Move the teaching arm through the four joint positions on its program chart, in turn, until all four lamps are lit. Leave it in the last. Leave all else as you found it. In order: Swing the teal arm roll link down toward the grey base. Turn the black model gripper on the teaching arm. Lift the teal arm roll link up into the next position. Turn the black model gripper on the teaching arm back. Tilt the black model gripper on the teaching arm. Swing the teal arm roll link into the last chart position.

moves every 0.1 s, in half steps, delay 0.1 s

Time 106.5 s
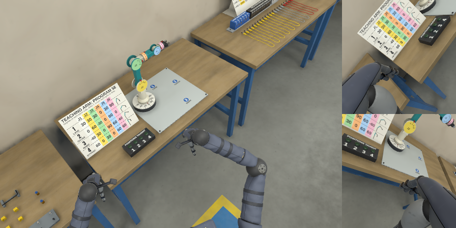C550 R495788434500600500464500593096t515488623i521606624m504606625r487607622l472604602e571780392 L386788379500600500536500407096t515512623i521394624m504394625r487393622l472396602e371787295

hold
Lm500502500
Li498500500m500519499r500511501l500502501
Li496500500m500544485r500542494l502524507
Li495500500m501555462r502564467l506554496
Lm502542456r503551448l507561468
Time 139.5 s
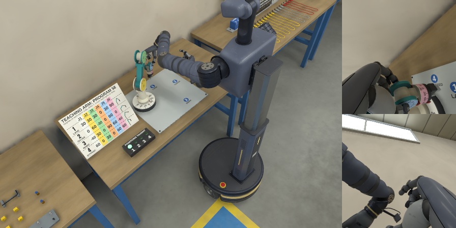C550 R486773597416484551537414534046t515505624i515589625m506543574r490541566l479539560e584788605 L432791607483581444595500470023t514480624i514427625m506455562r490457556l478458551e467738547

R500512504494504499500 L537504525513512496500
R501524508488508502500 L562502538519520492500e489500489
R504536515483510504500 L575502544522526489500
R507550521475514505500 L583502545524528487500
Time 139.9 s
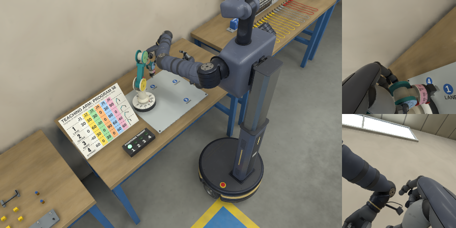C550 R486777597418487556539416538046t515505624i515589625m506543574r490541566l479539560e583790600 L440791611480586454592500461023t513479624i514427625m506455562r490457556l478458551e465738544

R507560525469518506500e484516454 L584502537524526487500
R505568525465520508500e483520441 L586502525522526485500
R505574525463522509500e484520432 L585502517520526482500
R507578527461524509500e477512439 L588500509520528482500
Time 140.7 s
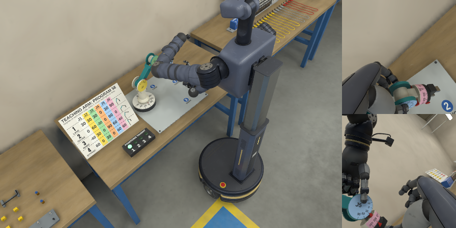C550 R489806607437511577561446558046t515505624i515589625m506543574r490541566l479539560e574793582 L470790615488598488573501432023t512479624i514427625m506455562r490457556l478458551e457744532

R505516509490504501500 L544500503507512489500
L532500506
hold
L519502510500504498500
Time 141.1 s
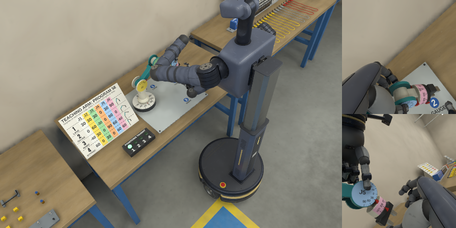C550 R489809608439515578563450559046t515505624i515589625m506543574r490541566l479539560e574793581 L475790614492599492569500428023t512479624i514427625m506455562r490457556l478458551e457745530

hold
R503500504
hold
R505500505
R509500507 Lt509466489
hold
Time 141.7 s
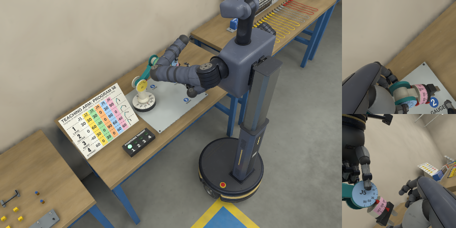C550 R490809609439515578563450559046t515505624i515589625m506543574r490541566l479539560e575793581 L475791614492599492569500427023t512479624i514427625m506455562r490457556l478458551e457745530

hold
hold
hold
Re491494511
Re485488520
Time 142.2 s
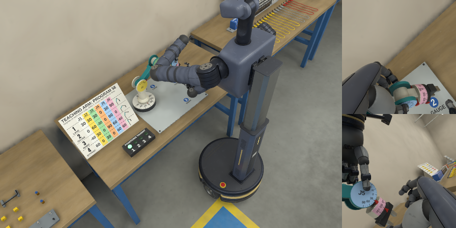C550 R490809609439515578563450559046t515505624i515589625m506543574r490541566l479539560e574793582 L475791614492599492569500427023t513479624i514427625m506455562r490457556l478458551e457745530

R503500506e486490518 L515500510
R499502510498502502500e485492506 L507500505500500500500
R492506513498502504500e482494496 L502500500
R486506516500502504500 L502500500
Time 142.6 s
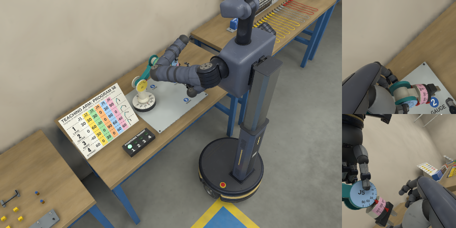C550 R489809610440515579565451559046t515505624i515589625m506543574r490541566l479539560e571791584 L475791614491599492569500427023t514479624i514427625m506455562r490457556l478458551e456745529

R482506518500502502500
R479506524e474486501
R478506528e475484505
R482504528e479486505
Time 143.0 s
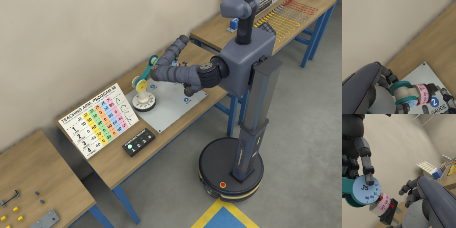C550 R484811615441514579566451558046t515505624i515589625m506543574r490541566l479539560e566788584 L475790614492599492569500427023t515480624i515427625m506455562r490457556l478458551e456745529

R487504521t501506500i500494500e483490504
Rt501512500i500487500
R500500504t500511500i500488500
Rt500505500i500488500
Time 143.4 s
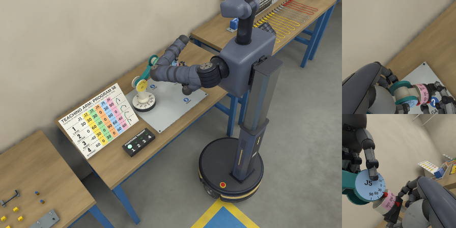C550 R482811618440514579565452558034t515512624i515578625m506543574r490541566l479539560e564787584 L475790614492599492569500427023t515480624i515427625m506455562r490457556l478458551e456745529

Rt500504500i500497500r500500499l500500499
Rt501518498i501485498m500500497r500500497l500501498
Rt502531494i503474493l501500497
Rt503535492i504470491m500500497r500500497l501501497
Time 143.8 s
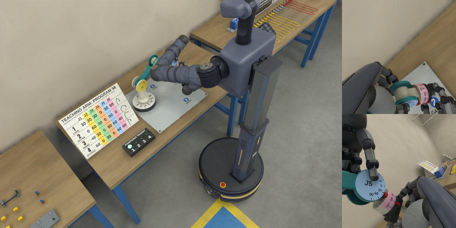C550 R482811618440514579565452558032t515513625i515576625m506544572r490541564l479539558e564787584 L475790614492599492569500427023t515480624i515427625m506455562r490457556l478458551e456745529

Rt503538490i504467489m500500497r500500497
R502500502494494501500i504467489m500500497r500500497l501500498
R500500502486482500500m500500497r500500497l500500498
R502502502478470497500m500500497r500500497l500500498
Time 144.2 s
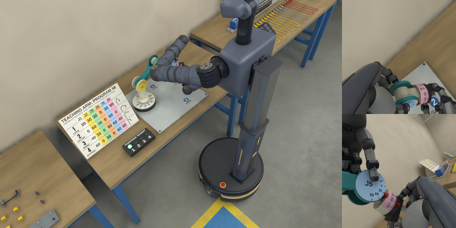C550 R482811618436518575562454564031t514513625i514576625m506544568r490540561l479540555e567788588 L475790614492599492568500427023t515479624i515427625m506455562r490457556l478458551e456745529

R502504502474462497500e574518554
R500504504474456499500m500500497r500501497l500501498
R500502504474454501500
R498502504474454501500m500500497l500501498
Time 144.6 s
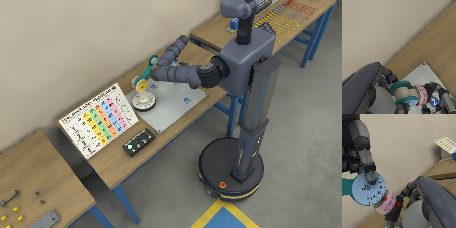C550 R481812617417530548538468587031t514513625i514576625m506544565r490541558l479541553e583790600 L475791614492599492569500427023t515479624i515427625m506455562r490457556l478458551e456745529

R495504505476452501500e568488557
R495504505478452501500m500501498r499501499l500501499e569492543
R495504505477452503500e569494531
R494504503477450503500e564494524
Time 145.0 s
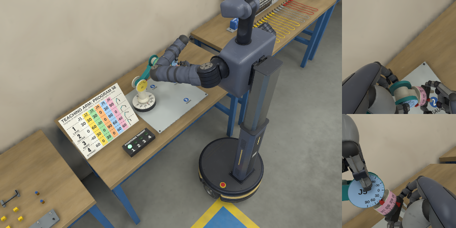C550 R479813616408535516510482598031t514513625i514575625m506544563r490542557l478541551e593788608 L475791614492599492569500427023t515479624i515427625m506455562r490457556l478458551e456745529

R492504503479450503500e554492521
R492504503483450506500e542492515
R490504503483450508500e529494510
R488504502485448508500e516502498
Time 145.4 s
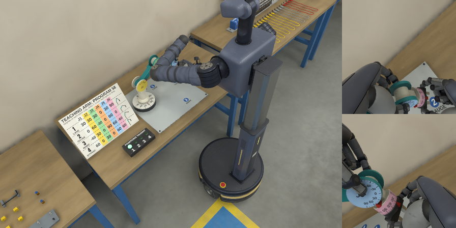C550 R477813615409530473470496595032t514513625i514576625m506545562r490542556l478542551e606787612 L475791614492599492569500427023t515479624i515427625m506455562r490457556l478458551e456745529

R488504502487450508500e500510486
R488504502489454509500
R490504501491460509500
R492502499493470507500e474500499
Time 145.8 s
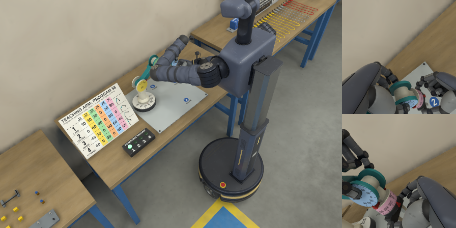C550 R475814614422520441440500580032t514513625i514575625m506545562r490542556l478542551e604789609 L475791614492599492569500427023t515479624i515427625m506455562r490457556l478458551e456745529

R494502499495480505500e477494507
R496500500498488504500
hold
hold
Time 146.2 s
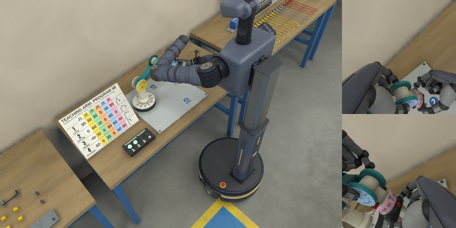C550 R474814614428517433432500573032t514513625i514576625m506545562r490542556l478542551e601788610 L475791614492599492569500427023t515479624i515427625m506455562r490457556l478458551e456745529

R502500500t503533492i505470491r500501499
R504500502t501516498i502486498 L504500502
Rt500499500i500501500r500499500
Rt500498500i500501500r500499500
Rt500497500i500502500
R503500504t500497500i500503500
R509498509t500493500i500509500m500499504r500500503l500499501
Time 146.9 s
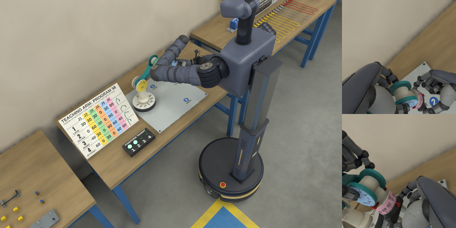C550 R475814614428517433432500573036t514510625i514579625m506545562r490542556l478542551e601788610 L475791614492599492569500427023t515479624i515427625m506455562r490457556l478458551e456745529

R516496514t501493500i501510500m500499506r500499503l500500503
R526494521500500502500t501496500m500500506r500499507l500499504
R529494526m500500506l501497504 L504500500
R524492519500504498500m500500506l501498505 L501496490505510507500
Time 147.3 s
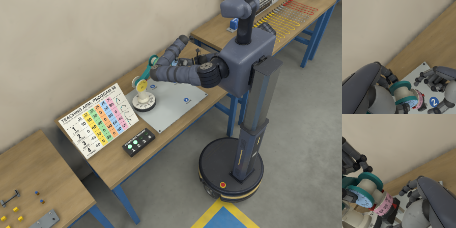C550 R479813618427516433432500574047t515504625i514588625m506544569r490540561l478541555e605787612 L475791614492599492569500427023t515479624i515427625m506455562r490457556l478458551e456745529

R513490508500508496500t500501500r500500502 L501490478510520513500
R510488501503512494500r500500502 L502486470513528522500e473490454
R512484498505514493500m500500501r500500502l500500501 L500482464517532528500e472486450
R516478498505518491500 L501480462520532531500t501467489e474490446
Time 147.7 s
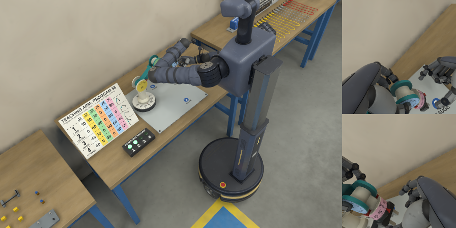C550 R482812621424519437436501577047t515504625i515589625m506544574r490540564l479539559e609786614 L476790611483598499557509419023t519479624i516427625m506455562r490457556l478458551e453745523

R517476496503520488500e527460542 L499484460520530531500
R515474494504522486500e523460539 L495486457521528529500t497468489
R517474490504524484500e520468531 L493490457523524529500
R520470488502524482500e519474523 L492490455525522529500
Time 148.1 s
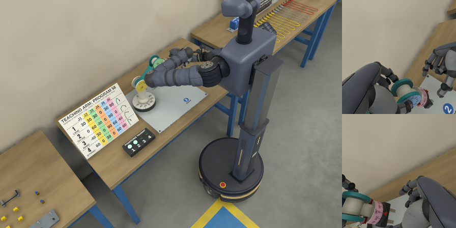C550 R486807621417528452451504587046t515505625i515589625m506543574r490540566l478539559e616776624 L479787605464590522528534410022t524478624i516426625m506455562r490457556l478458551e448744510

R520466486500524482500e512478518 L492490451525522529500
R518466484498526482500e504480517 L492490449525522529500
R518464482496526481500 L492492449525522527500
R519462480494522483500 L490492450527522528500
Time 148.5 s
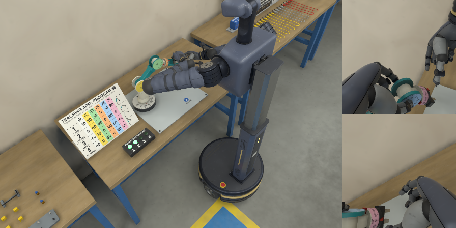C550 R491800620414539468469510595046t515505625i515589625m506543574r490540566l478539559e617772627 L481785598453576545503552414022t524477624i516426626m506455562r490457556l478458551e446746497

R515460478492520483500 L488492448529522526500
R513460475488516482500 L487492444529522524500
R509460473484512484500 L485492440529522524500e505492412
R504462470480506485500 L486494438531522524500e506486416
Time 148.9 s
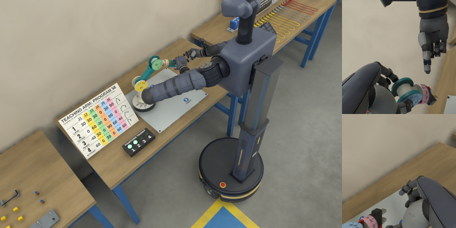C550 R496792616416548476484521597046t515505625i515589625m506543574r490540566l478539559e615770629 L483783589453557567478566428022t524477624i516426626m506455562r490457556l478458551e446747480

R500464468476498485500 L484494438532522522500
R496468465470490484500e481468524 L480494437532522520500
R493472463467482486500 L476494435532524518500
R485476458466472486500 L476496433533524514500
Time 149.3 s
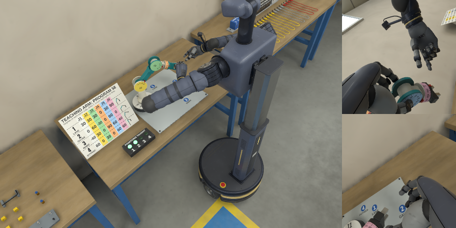C550 R497785609422551463485541590046t515505625i515589625m506543574r490540566l478539559e611764633 L483781577460534585456574449022t524477624i516426626m506455562r490457556l478458551e448743465

R480482453462464485500 L474496432533524512500
R476486453461458487500 L470496434531524510500
R472490452465454488500 L467496438529522508500
R470494452467452488500 L465496441528520503500
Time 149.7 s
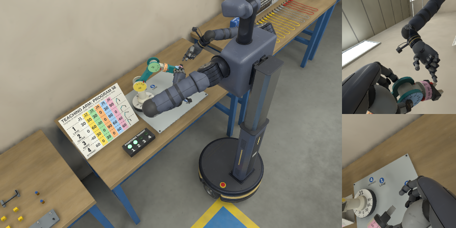C550 R495781598441543432468565569046t515505625i515589625m506543574r490540566l478539559e605759637 L481779564476512596443578475022t524477624i516426626m506455562r490457556l478458551e450740457

R470496450467452488500 L463496443526520501500
R470498448469452488500 L461496443526520501500
R470498446473450491500 L457496442526520499500
R476498451477454493500 L454496446523518497500
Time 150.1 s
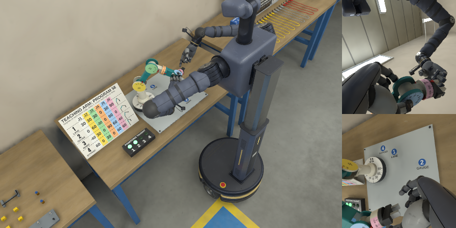C550 R491779586474528408455581538046t515505625i515589625m506543574r490540566l478539559e591759635 L478778552492495600439579499022t524477624i516426625m506455562r490457556l478458551e451739455

R481500459483464494500 L455496454521516497500
R487500472489476495500 L464496467516512498500
R492500485492484497500 L470496480510508497500
R495502495 L479496491
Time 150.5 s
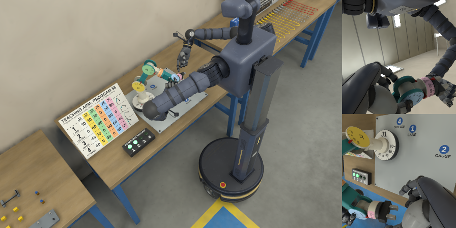C550 R489778578498517402452586516046t515505625i515589625m506543574r490540566l478539559e581760631 L473777542504483599441579516022t524477624i516426625m506455562r490457556l478458551e451739456

R496502500 L484496500
hold
hold
hold
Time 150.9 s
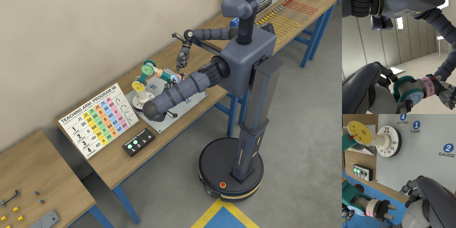C550 R489778577500517401452586515046t515505625i515589625m506543574r490540566l478539559e581760631 L472777541505483598442580517022t524477624i516426625m506455562r490457556l478458551e451739456

hold
R494502501
R490504499 L485498504502498498500
R488504499
R492504499
hold
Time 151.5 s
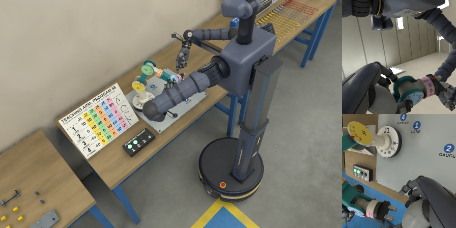C550 R488779577500517401452586515046t515505625i515589625m506543574r490540566l478539559e580761630 L472777541506482598442580518022t524477624i516426625m506455562r490457556l478458551e451739456

hold
hold
R495506489500498500500 L496498503e495496507
R493510475 L504500502500498500500e498498504
R493512463500498502500 L504500502500500500500e500502502
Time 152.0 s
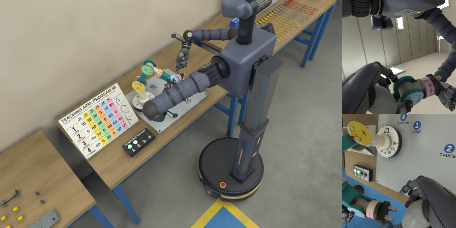C550 R488780575501517401451586514046t515505625i515589625m506543574r490540566l478539559e579761630 L473777541505483598442580517022t522478624i515426625m506455562r490457556l478458551e450739456

R497512457500498504500
R501510456
R503508458
R502506466
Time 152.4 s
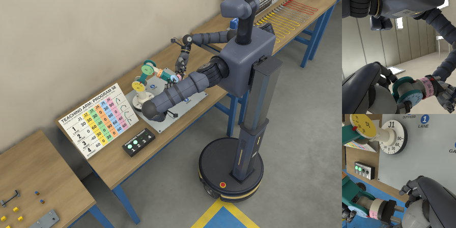C550 R487782566501516401450585513046t515505625i515589625m506543574r490540566l478539559e578764627 L473777541505483598442580517022t521478624i514426625m506455562r490457556l478458551e450739456

R501504474t500503500i501496500
R500502484t500510500i501488500
R499502490t500510500i500488500
Rt500510500i500488500
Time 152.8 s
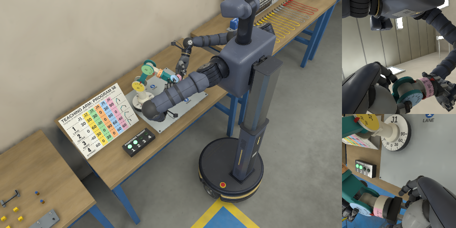C550 R487783561501516401450585514037t515510625i515581625m506543574r490540566l478539559e577765626 L473777541505483598442580517022t521478624i514426625m506455562r490457556l478458551e450739456

Rt500500499i500498500 Lt499468489
Rt501513498i502487498m500500498r500500499l501500499
Rt502526495i503475494m500500497r500500497l501500497
Rt503534493i504469491m500500497
R500500500498498498500t502533493i503470491m500500497r500500497
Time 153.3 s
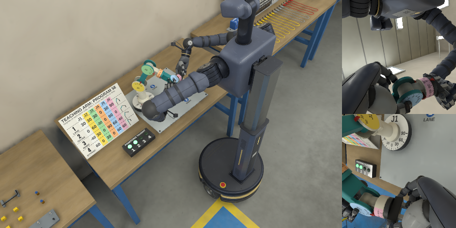C550 R487783561501516401450585513032t515513624i516576625m506544571r490540563l479539557e577765626 L473777542505483598442580517022t522478624i514426625m506455562r490457556l478458551e450739456

R500500500491496491500t503537491i504466489m500500497r500500497l501501498
R498502500484494484500m500500497l501501498
R498506500475490475500m500500497r500500497l500501498
R496506500470488468500m500500497l500500498
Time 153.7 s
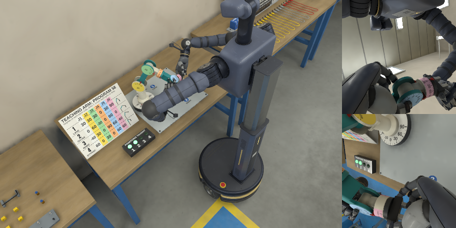C550 R487783561507505400460592502031t515513625i518576625m506544568r490540560l479540554e573766623 L473777542505483598442580517022t522478624i514426625m506455562r490457556l478458551e450739456

R496504500466488466500m500500497r500501497l500500498
R496504500464488463500
R498506498464486463500m500501497r500501498l500501498
R498504498466486466500
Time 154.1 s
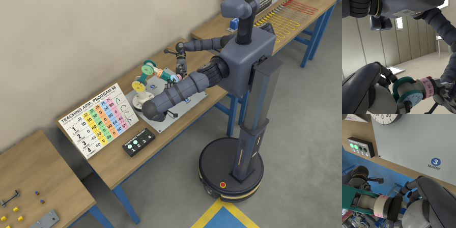C550 R487784561514477404488596476031t515513625i518576625m506544565r490541558l479540552e565767616 L473777542505483598442580517022t522478624i514426625m506455562r490457556l478458551e450739456

R498504498466488466500
R498504498466488466500t504536491r500501499l500501499e456492462
R498504498469488470500e456484466
R498502498475490475500
